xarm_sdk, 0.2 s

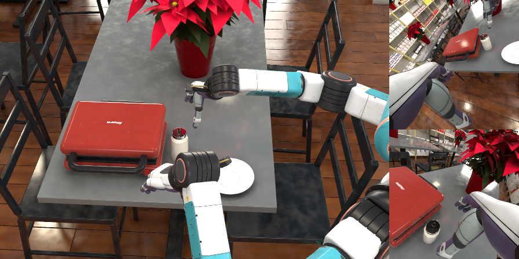R 708 124 184, 16 25 -96, 86 -51 1, 93, tips 15 -10 122, 21 103 119, 4 105 123, -13 105 119, -28 101 98. L 447 413 243, 0 0 -100, -100 0 0, 93, tips 15 10 122, 21 -103 119, 4 -105 123, -13 -106 119, -28 -102 98. Camera -183 890 1173, 56 -49 -67, -66 -75 -1
right.set_servo_cartesian([707.9, 124.4, 184.0, 179.5, -17.0, 59.5])
right.set_gripper_position(850)
right.move_thumb(14.9, -9.8, 122.0)
right.move_index(21.3, 103.4, 119.1)
right.move_middle(3.9, 105.1, 122.9)
right.move_ring(-12.5, 105.4, 119.5)
right.move_little(-28.4, 101.5, 98.4)
left.set_servo_cartesian([446.6, 413.4, 242.9, 180.0, 0.0, -90.0])
left.set_gripper_position(850)
left.move_thumb(15.0, 9.7, 122.0)
left.move_index(21.3, -103.4, 119.1)
left.move_middle(4.0, -104.9, 122.9)
left.move_ring(-12.6, -105.6, 119.4)
left.move_little(-28.4, -101.5, 98.4)

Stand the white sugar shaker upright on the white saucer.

right.set_servo_cartesian([714.3, 135.8, 161.5, 180.0, -19.8, 55.3])
right.move_thumb(14.8, -9.7, 122.0)
left.set_servo_cartesian([446.4, 413.2, 242.9, 180.0, 0.0, -90.0])
